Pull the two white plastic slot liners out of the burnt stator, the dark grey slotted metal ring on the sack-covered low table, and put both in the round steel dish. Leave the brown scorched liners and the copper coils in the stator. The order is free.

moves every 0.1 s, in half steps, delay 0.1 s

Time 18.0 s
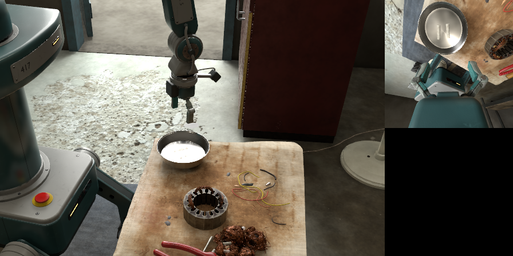C536 R493669495497600498550500413070

done
